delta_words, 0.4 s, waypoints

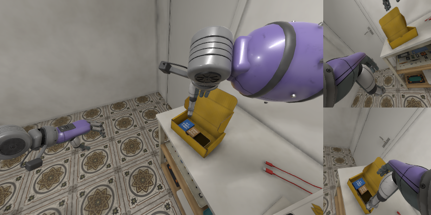R 112 262 321, 0 100 7, 44 -6 90, 91, tips 15 -6 124, 21 100 126, 4 100 126, -12 101 121. L -266 423 277, 17 97 20, -61 26 -75, 56, tips 15 -12 125, 21 -82 125, 4 -83 126, -13 -82 122. Base. Camera 1313, 0 66 75, 100 0 0

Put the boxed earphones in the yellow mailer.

R left 1 up 35 near 23 ccw 7 tipright 1t500500500i500499500m500500500r500500500 L right 0 tipaway 0 open 1t500499500i500500500m500500500r500500500 B500500500
